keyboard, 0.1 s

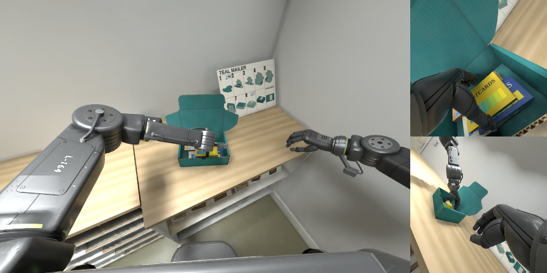R 325 413 316, -40 86 30, -69 -51 52, 9, tips 13 29 104, 18 50 105, 3 50 105, -10 50 102, -24 53 92. L 7 538 406, 0 100 1, 5 1 -100, 81, tips 12 12 103, 18 -90 104, 3 -90 105, -11 -91 102, -23 -88 85. Base. Head -3 48. Camera 1445, 0 74 67, 100 0 0

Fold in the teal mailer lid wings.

L> a1 r11 s2
